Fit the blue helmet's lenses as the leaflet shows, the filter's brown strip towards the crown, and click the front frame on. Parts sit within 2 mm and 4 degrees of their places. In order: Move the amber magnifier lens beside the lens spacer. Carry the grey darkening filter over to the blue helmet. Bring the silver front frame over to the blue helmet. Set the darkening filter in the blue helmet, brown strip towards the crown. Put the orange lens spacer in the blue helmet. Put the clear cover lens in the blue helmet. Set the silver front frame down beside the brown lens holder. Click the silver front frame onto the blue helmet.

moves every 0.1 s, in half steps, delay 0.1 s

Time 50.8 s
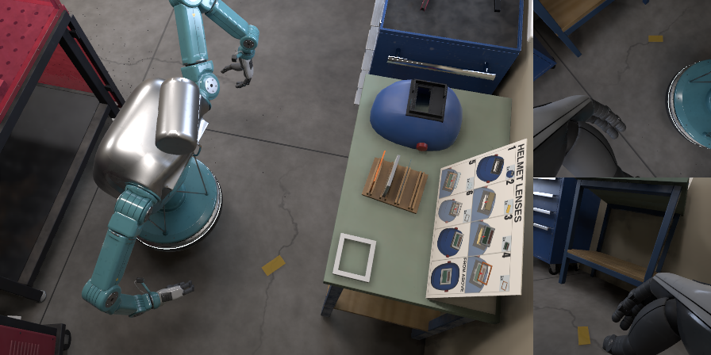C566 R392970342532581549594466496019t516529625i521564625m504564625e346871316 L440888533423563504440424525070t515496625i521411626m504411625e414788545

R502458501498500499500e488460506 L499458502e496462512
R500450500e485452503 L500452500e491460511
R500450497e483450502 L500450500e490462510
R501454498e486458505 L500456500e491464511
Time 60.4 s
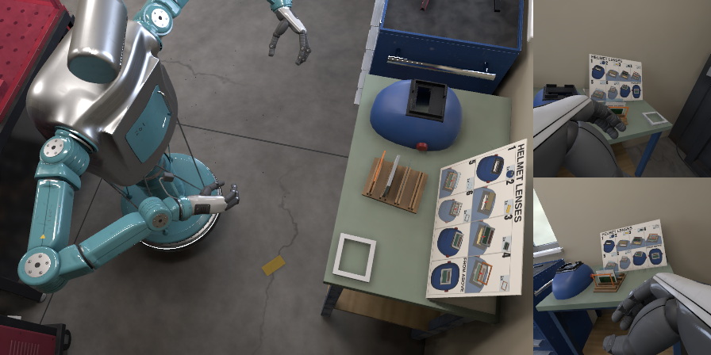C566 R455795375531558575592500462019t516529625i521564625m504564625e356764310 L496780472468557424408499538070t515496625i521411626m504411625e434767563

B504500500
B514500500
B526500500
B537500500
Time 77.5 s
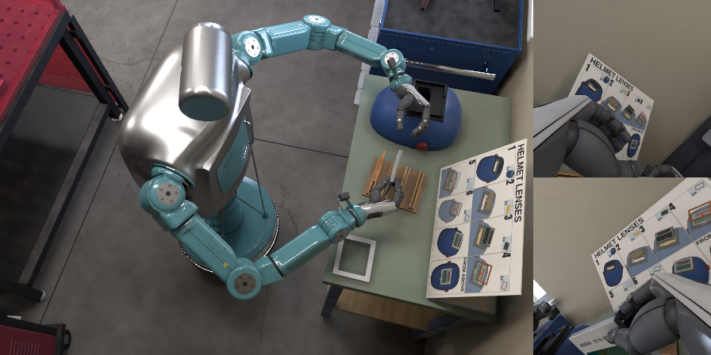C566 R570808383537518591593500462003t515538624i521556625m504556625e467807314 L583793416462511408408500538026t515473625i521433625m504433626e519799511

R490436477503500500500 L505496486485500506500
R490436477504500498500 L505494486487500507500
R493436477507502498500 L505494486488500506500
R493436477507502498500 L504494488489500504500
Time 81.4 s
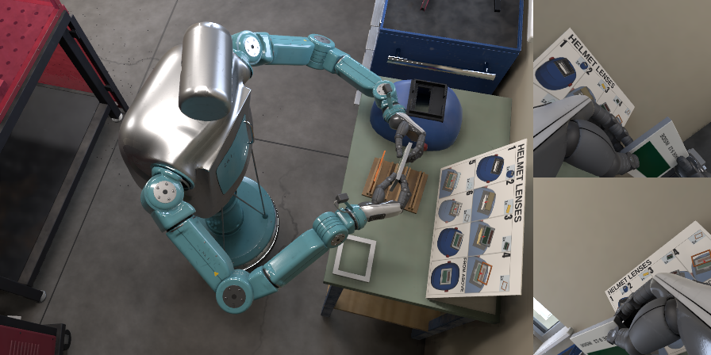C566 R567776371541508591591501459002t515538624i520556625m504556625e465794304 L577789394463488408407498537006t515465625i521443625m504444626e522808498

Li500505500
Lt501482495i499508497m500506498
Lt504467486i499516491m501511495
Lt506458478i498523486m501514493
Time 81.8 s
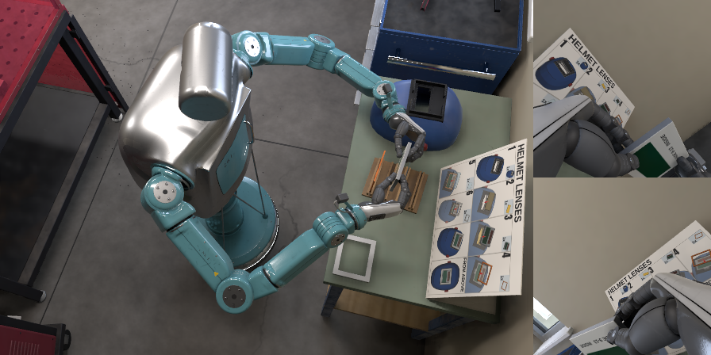C566 R567776371541508591591501459002t515538624i520556625m504556625e465794304 L577789394463488408407498537004t515464624i521445626m504445625e522808498

Li498524486m501515492
hold
R500500500 Lt505462479
hold
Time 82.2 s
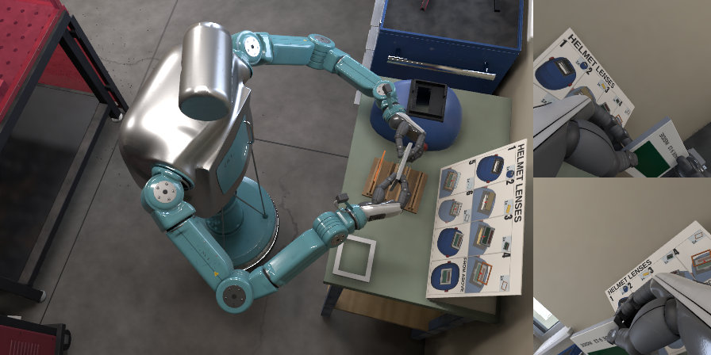C566 R567776371541508591591502459002t515538624i520556625m504556625e465794304 L577789394463488408407498537002t515462624i521445625m504445625e522808498

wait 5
Rt503531485i499477489m501489495
Rt501524490i499482492m501492496
Rt500516494i500487495m501494498
Rt500512496i501489496m501496498
Rt501510497i503491497m501497499
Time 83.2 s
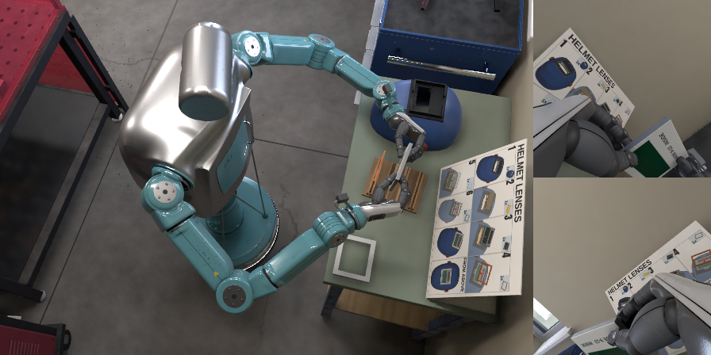C566 R567776371541508591591501459004t514537624i519556625m504556625e465794304 L577789394463488408407498537002t515462624i521445625m504445625e522808498

Rt500508498i500493498m500497499
Rt500507498i499494498m500498499
Rt500506498i499495498
hold
Rt500506498i500496498m500499499
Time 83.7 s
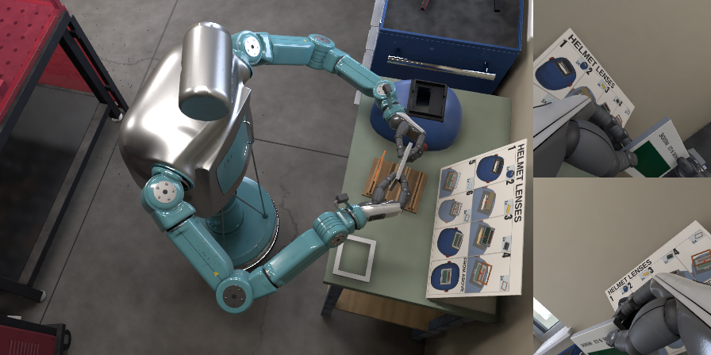C566 R567776371541508591591502459005t514536625i521556625m504556625e465794304 L577789394463488408407498537002t515462624i521445625m504445625e522808498

Rt500505499m500499500
Ri500496499
Ri500496499
Rt501505499
Li499524487m501516491
R501500498
hold
R500500497
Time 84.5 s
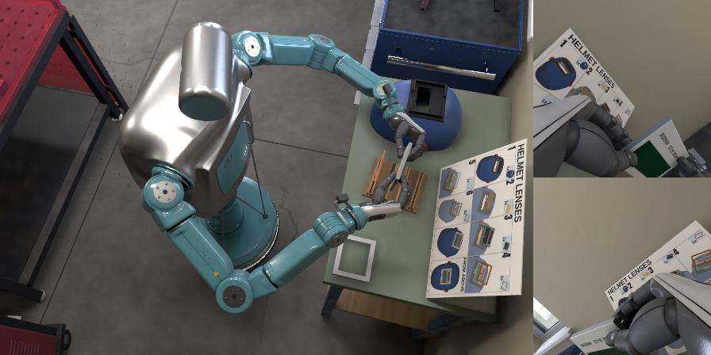C566 R567776371541508591591502459006t515536625i521556626m504557626e465794303 L577789394463488408407498537002t516462624i521445625m507445625e522808498

hold
hold
R500500500
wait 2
Rt500502499i500498499m500499499
Rt500499500i500499500m500499500
Ri500501500m500501500
Rt500499500i500502500m500502500
Rt500498500i500503500m500503500 Lm498517490
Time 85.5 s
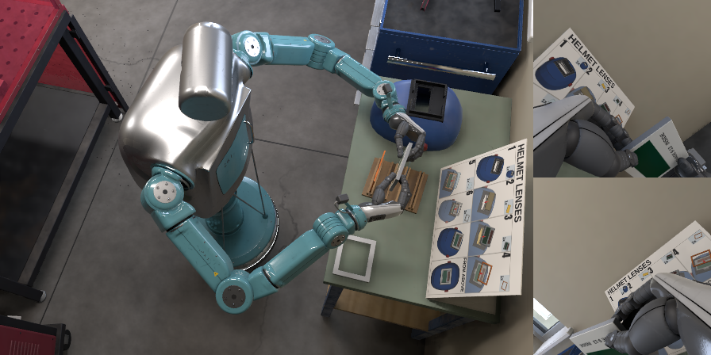C566 R567776371541508591591501459008t515534625i521557626m504557626e465794303 L577789394463488408407498537002t516462624i521445625m507445625e522808498

Rt500497500i500503500m500504500
Rt500493500i500507500m500507500
Rt500495500
Lm500516491
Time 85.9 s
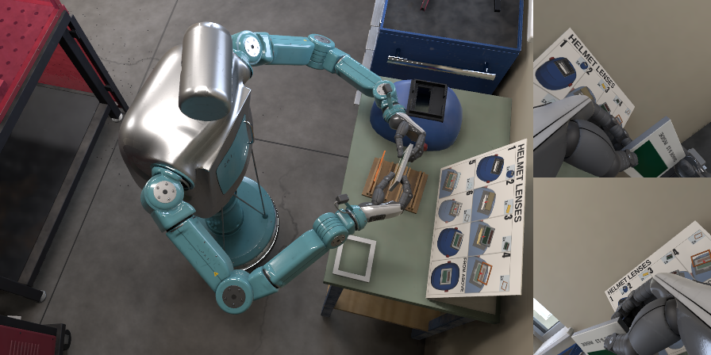C566 R567776371541508591591501459018t514530625i521563626m504563626e465794303 L577789394463488408407498537002t516462624i520445625m505445625e522808498

hold
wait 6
R496500495t501496500i500504500m500504500 L500500503
R491498488t501491500i500509500m500509500 L501500506
R487498477t500486500i500514500m500514500 L501500508
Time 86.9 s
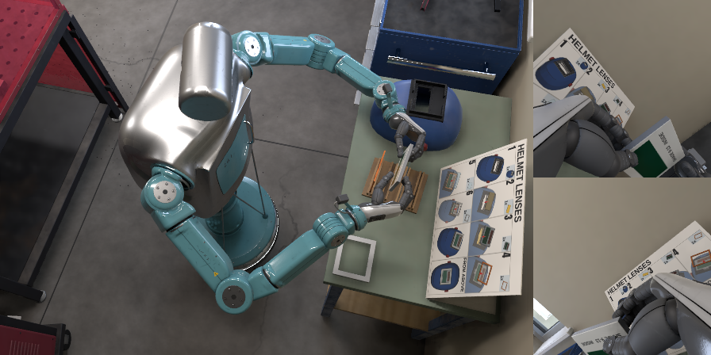C566 R567776370541508591591501459024t515528625i521566626m504566626e464794303 L577789394463488408407498537002t515462624i520445625m505445625e522808498

R487498467t500485500i500515500m500515500 L503500512
R485500463497500500500 L506500515
R484502465493500502500 L508502519
R482514474486498505500 L507502521502500501500
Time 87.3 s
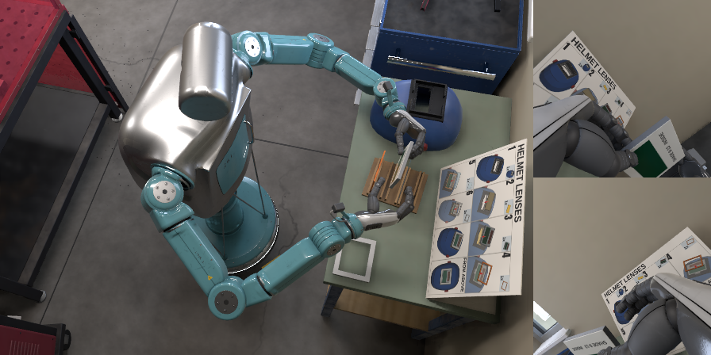C566 R564776364541509591591501459056t515512625i521582626m504583626e460791299 L578789397463488408407498537002t515462624i520445625m505445625e521808499

R482522481478496508500 L504498521503500500500
R485530486471494511500 L502492520508500496500
R487534487467492510500 L501490521512500494500
R487536490466492511500 L500486523515500494500
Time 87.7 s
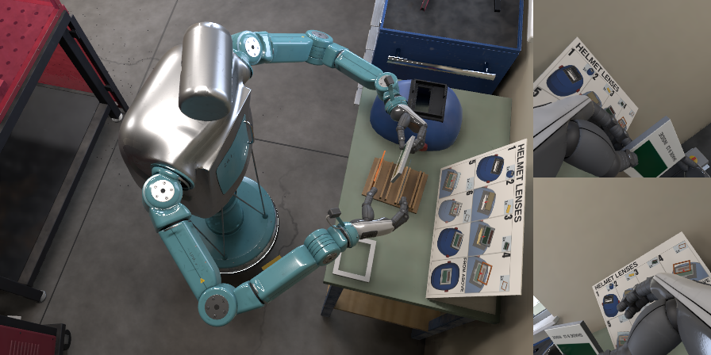C566 R560781359538524589592500461059t515510625i521584626m504584626e456784294 L579789401463491407407497537002t515462624i520445625m505445625e521806502

R487534490465494513500e501464493 L497484523519500492500
R487534490465494513500e502466494 L496480522520502490500
R486536492466492511500 L496480522522502492500
R488536493466492511500 L494480521522500492500
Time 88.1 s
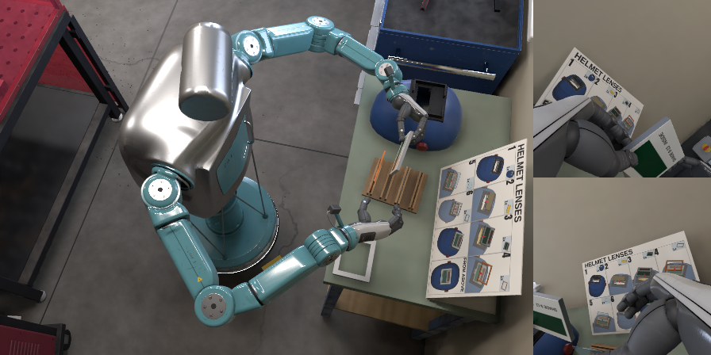C566 R557790357530549582594499466059t515510625i521584626m504584626e456777292 L578786406463506407407498537002t515462624i520445625m505445625e522797509

R488536493466492511500 L494478521521500489500
R488538493466494511500 L494480521521502489500
R488538493464494510500 L494480521522502492500e501454518
R491544495464492510500 L496480522522500492500
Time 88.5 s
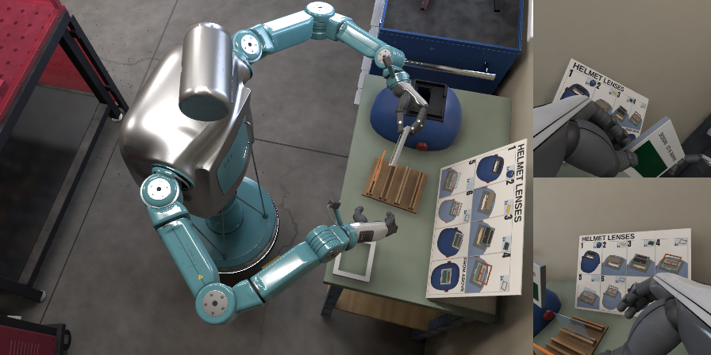C566 R554799355521570568596499471059t515510625i521584626m504584626e458773292 L577782410463524410407499537002t515462624i520445625m505445625e523788514

R492548501465492509500 L496478522522500492500
R497554508465492509500 L496480522523502490500
R499558512464492507500 L494478521521502489500
R499560514465492506500 L495480519520500490500
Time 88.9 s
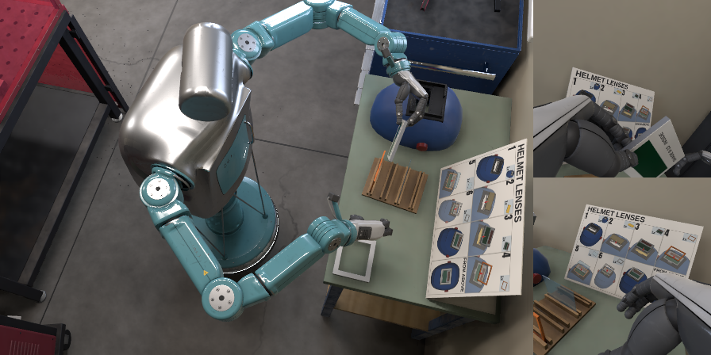C566 R552810354512587549597499477059t515510625i521584626m504584626e462771295 L576779415465541416407499538002t516462624i520445625m505445625e522780517

R495560516465492506500 L495480519522500492500
R495560516465492506500 L494480518522502492500
R498560516465492506500 L494480518520502490500
R499558514467492507500 L495482516517500491500
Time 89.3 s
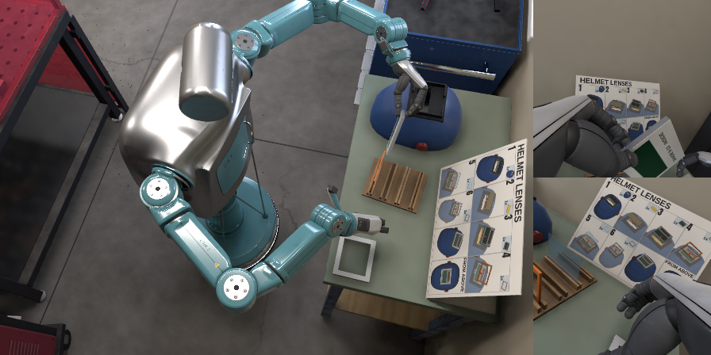C566 R551823356506597525599499484059t515510625i521584626m504584626e469772300 L575775420468556423408500538002t516462624i520445625m505445625e523775517

R499552514469492507500 L496486512515500494500
R499540512478494503500 L495490509511502496500
R501526508484496501500 L496494505507502498500
R499514504492498501500
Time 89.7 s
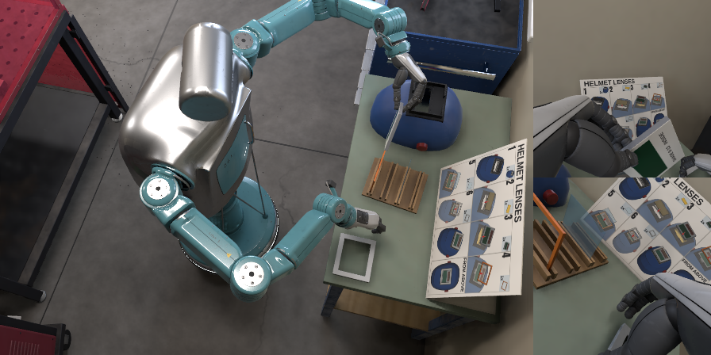C566 R551834358501600504599500489059t515510625i521584626m504584626e475774307 L574773423471566431408500539002t516462624i520445625m505445625e523772517

hold
R500500500
hold
R500500500
R500506500
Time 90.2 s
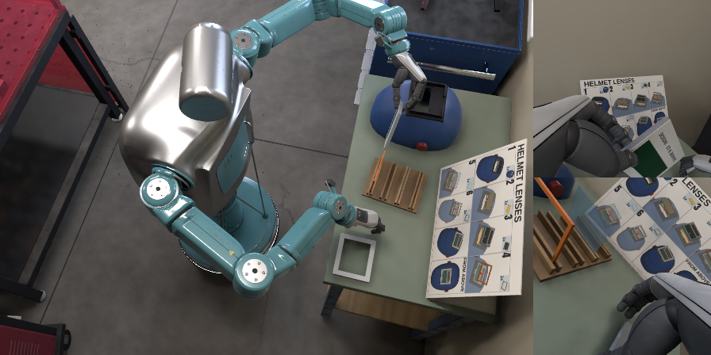C566 R551836359500600500599500490059t515510625i521584626m504584626e477774308 L574772423471567432408500539002t516462624i520445625m505445625e523771517

R500516500
R500524500
R501528498 Lt505463480
R501528498
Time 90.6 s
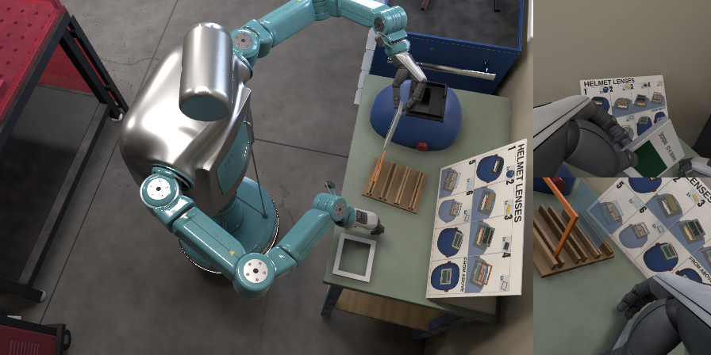C566 R551840359500600500599500490059t515510625i521584626m504584626e477776309 L574772423471567432408500539002t516462624i520445625m505445625e523772517

R499524494
R498516486
R497508478
R494502475
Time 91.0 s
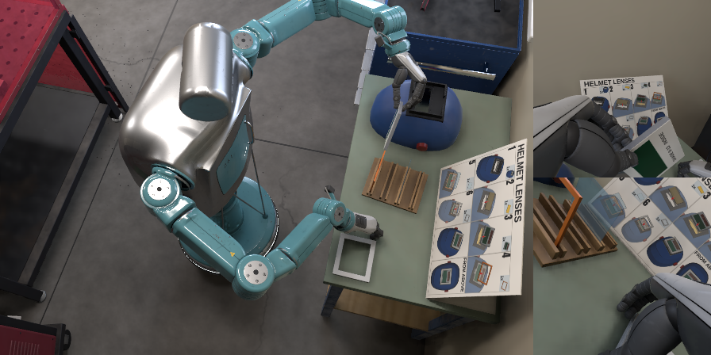C566 R551844356500600500599500490059t515510625i521584626m504584626e476778309 L574772423471567431408500539002t516462624i520445625m505445625e523772517

R492500474
R492500474
R494500475
R494500475
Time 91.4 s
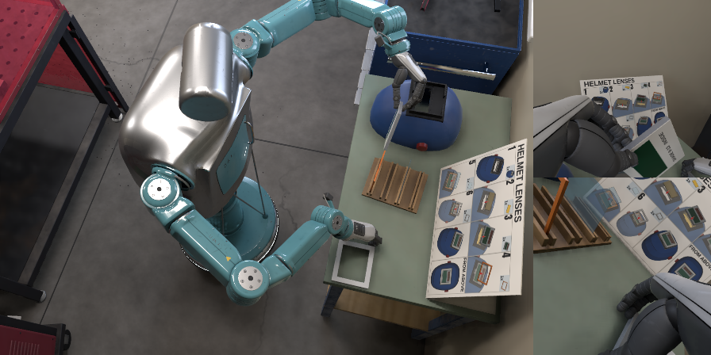C566 R550844351500600500599500490059t515510625i521584626m504584626e473778305 L574772423471567431408500539002t516462624i520445625m505445625e523772517

R494500475
R494498475
R494496478
R494490485
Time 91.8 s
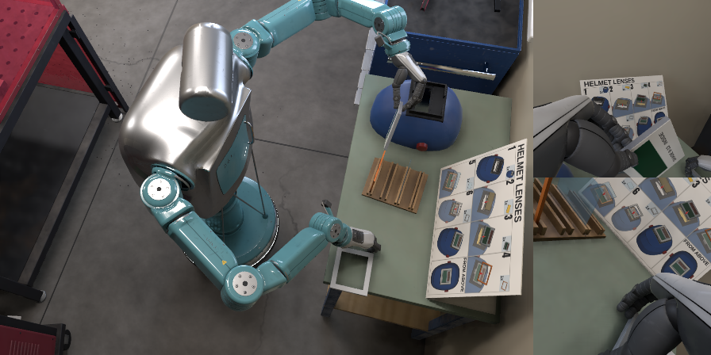C566 R548844346500600500600500490059t515510625i521584626m504584626e470777302 L574772423471567431408500539002t516462624i520445625m505445625e523772517

R496482495
R500476500e501480498
R503474502
R504476505
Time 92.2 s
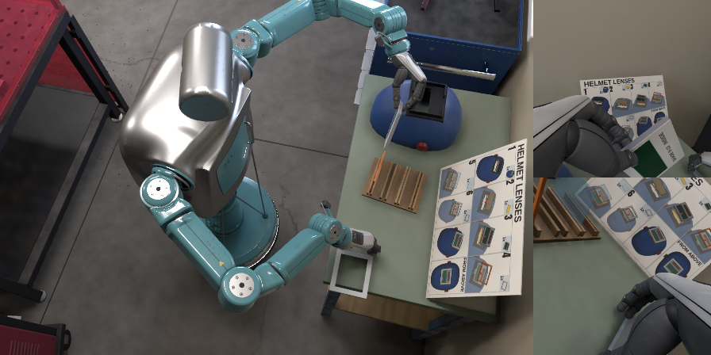C566 R548840344500600500599500490059t515510625i521584626m504584626e469775301 L574772423471567431408500539002t516462624i520445625m505445625e523771517

R502482504
hold
hold
R498500499
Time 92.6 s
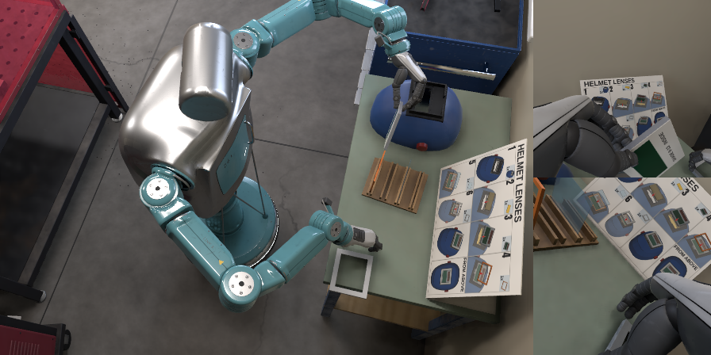C566 R548837345500600500600500490059t515510625i521584626m504584626e469773301 L574772423471567432408500539002t516462624i520445625m505445625e523771517

hold
R500498500 L500498500
hold
Re501502498 L499498502e502502501
Re502508494 L499498502e503508500
R500498500e502512491 L500498500e507516498
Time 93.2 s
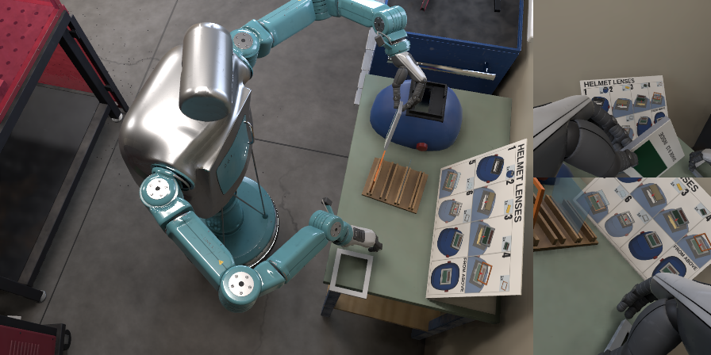C566 R548837345500600500600500490059t515510625i521584626m504584626e469773300 L574772423471567431408500539002t516462624i520445625m505445625e523772517

R500496500e502512491 Le509520495
Re503514490 Le511522496
Re506516489 Le512524494
Re506520489 L500498500e513528493
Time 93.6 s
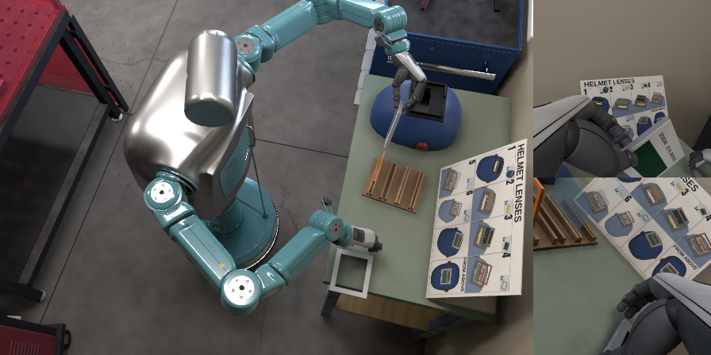C566 R548837345500600500600500490059t515510625i521584626m504584626e470776299 L574772423471567431408500539002t516462624i520445625m505445625e525775516

Re506520489 Le515528491
Re506522489 Le517528491
Re507522491 Le517528491
Re507520491 Le517528491
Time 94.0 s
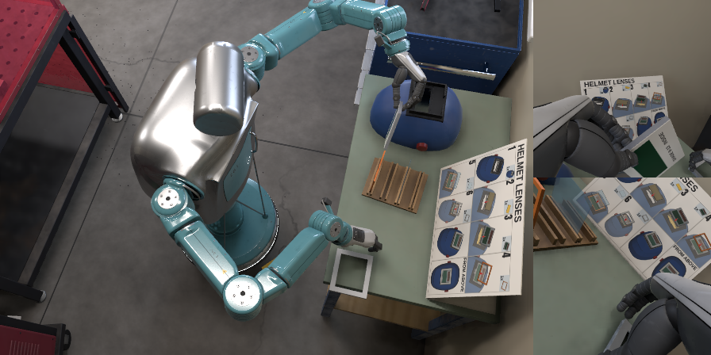C566 R548837345500600500599500490059t515510625i521584626m504584626e471780296 L574772423471567431408500539002t516462624i520445625m505445625e529781514

Re507522491 Le519528489
Re507522491 Le520528488
Re509522492 Le520526488
R500500500e509524492 L500500500e520526488
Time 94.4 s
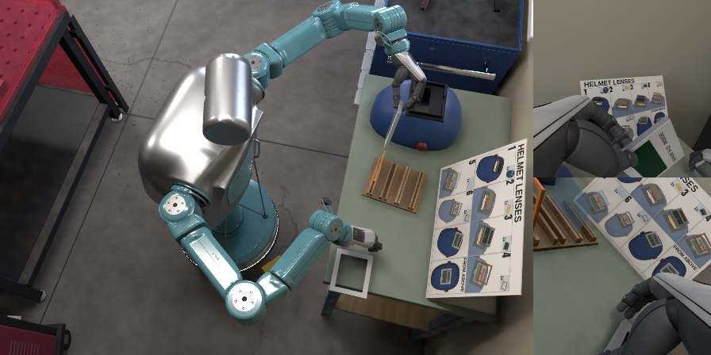C566 R548837345500600500600500490059t515510625i521584626m504584626e472785294 L574772423471567431408500539002t516462624i520445625m505445625e533787512

Re509520492 Le517524488
Re506516495 L500500500e515518491
R500502500e505512496 Le511514493
Re504508498 L500502500
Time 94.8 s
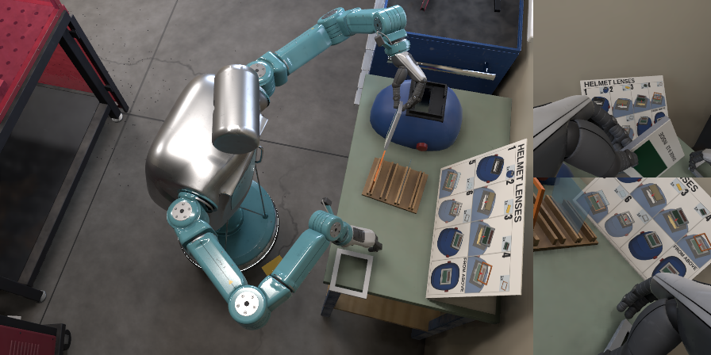C566 R548837345500600500599500490059t515510625i521584626m504584626e474789292 L574772423471567431408500539002t516462624i520445625m505445625e536792509

hold
hold
L500500500
hold
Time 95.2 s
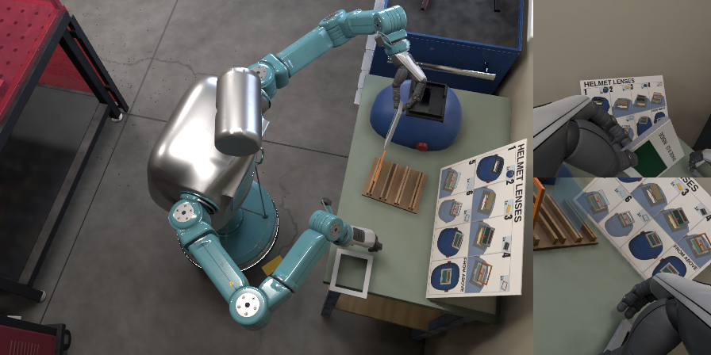C566 R548837345500600500599500490059t515510625i521584626m504584626e475790292 L574772423471567431408500539002t516462624i520445625m505445625e537793508

hold
hold
R499496494503502502500t500503500i500496500m500495500
R498492486508506506500t500509500i500490500m500489500
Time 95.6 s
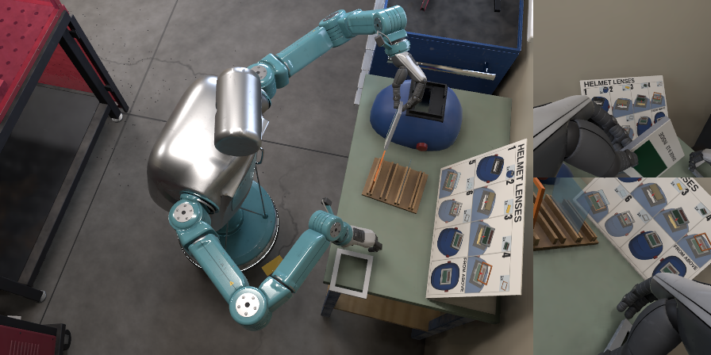C566 R548837345500600500599500490059t515510625i521584626m504584626e475790292 L574772423471567431408500539002t516462624i520445625m505445625e537793508

R496486476515512509500t500510500i500488500m500488500
R492484468522516514500t500510500i500489500m500494500 Lt504463481i498523488
R491482463524518518500t500504500m500495500
R491480460524518518500t500504500
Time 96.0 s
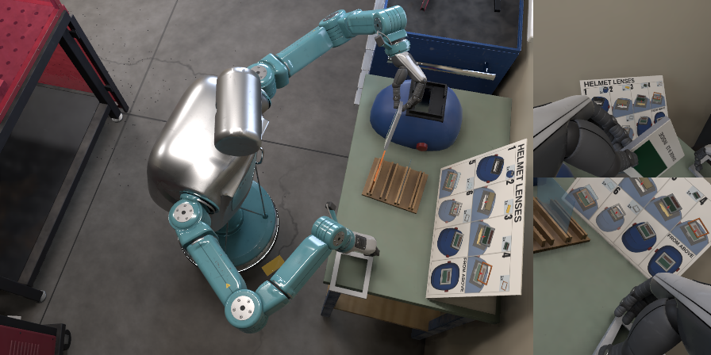C566 R547834341494599511598508483038t515519625i521572626m504573626e472790290 L574772423471567431408500539002t516462624i521445625m505445625e537793508

R491478460525518520500t500504499i500497499m500498499 Lt504463480i497520490m500517490
R488478460527520518500t501511498i500494499m500496499
R488480460527520518500t500502500i500501500m500499500
R488480460525518520500t500499500 Li499524487
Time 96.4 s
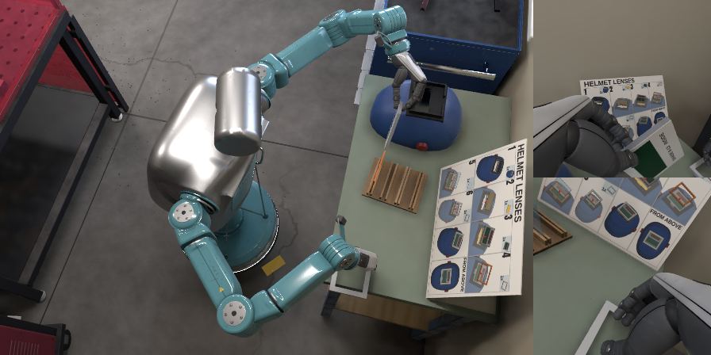C566 R544829333483594531593526472028t515525624i521567625m504570625e467791287 L574772423471567431408500539002t516463624i520445625m505446624e537793508

R489478461525518520500
R489480461524520518500i500501500
R488488460524520518500
R488494460527518518500
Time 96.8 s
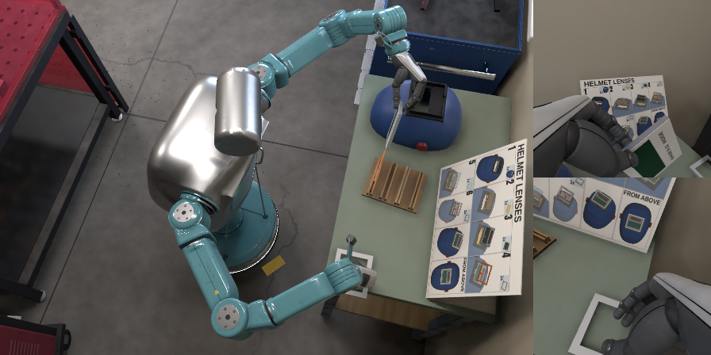C566 R541824326477583551583544466030t515525624i521569625m504569625e464791286 L574772423471567431408500539002t516463624i521445625m505446624e537793508

R487502462527518518500
R485506463524520518500
R485508461524520518500
R483510459525520520500
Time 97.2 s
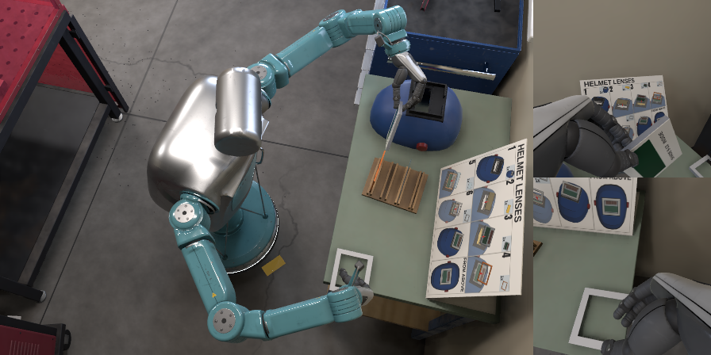C566 R538824318475568569571561466030t515524624i521569625m504569625e462794284 L574772423471567431408500539002t516463624i521445625m505446624e537793508

R482512461525518520500
R484512462524518518500
R485512461525520517500
R487510462527520518500
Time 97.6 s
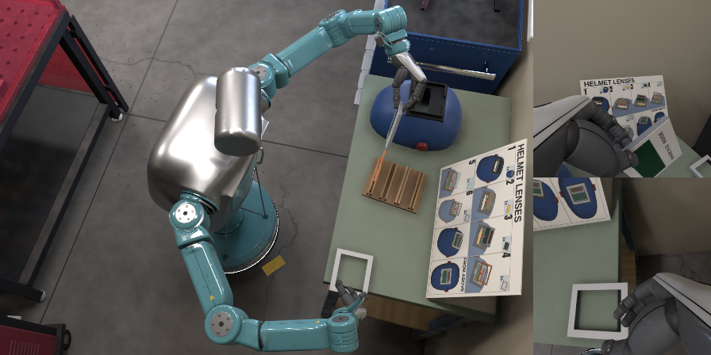C566 R535825310478550584557576469030t515524624i521569625m504569625e460797283 L574772423471567431408500539002t516463624i521445625m505446624e537793508

R485512463525518520500
R484512465525518520500
R484512465525520520500
R483512464525520517500
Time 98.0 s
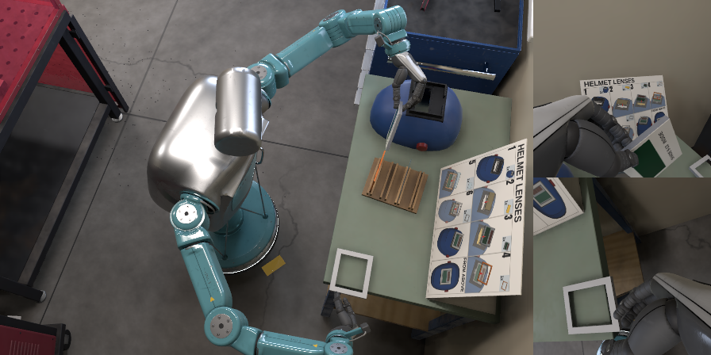C566 R532827303485530594541588479030t515524624i521569625m504569625e459800283 L574772423471567431408500539002t516463624i521445625m505446624e537793508

R484516468525518517500
R488520476525518520500
R493530492525518520500
R495540506525520520500e485524496
